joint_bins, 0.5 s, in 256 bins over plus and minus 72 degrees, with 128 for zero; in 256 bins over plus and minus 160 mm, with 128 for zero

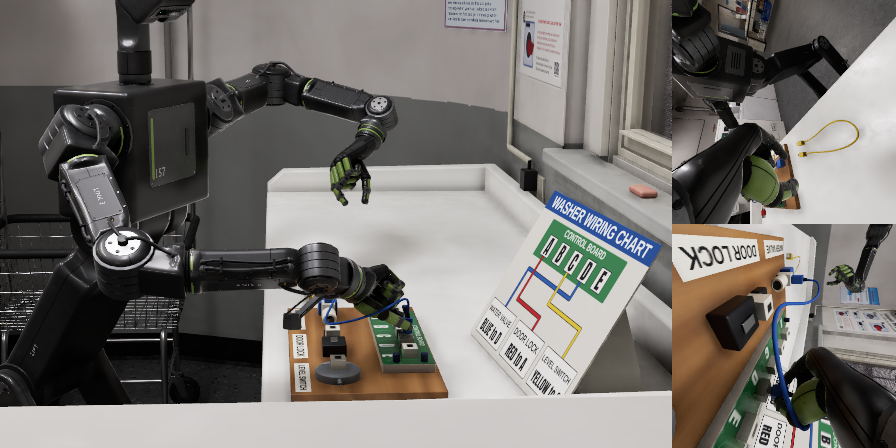R joints 52 36 -55 74 111 -49 -125, 605 -107 925, 70 37 -61, -43 90 6, 3, tips 13 34 123, 16 60 126, 7 45 63, -10 43 56, -22 41 51. L joints 34 98 -43 103 144 -84 -148, 319 372 1023, 40 -41 -82, 72 70 0, 17, tips 15 -24 125, 15 -70 126, 7 -43 74, -10 -40 66, -22 -39 59. Torso joints 453. Base. Camera 1174 -1719 1478, -38 90 -22, 92 40 0

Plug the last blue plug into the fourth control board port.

127 127 130 125 131 127 126 0 128 128 128 128 128 128 128 128 128 128 128 128 128 128 128 128 128 128 128 128 128 128 46 128 128 128 128 128 128 128 128 128 128 128 128 128 128 128 128 128 128 128
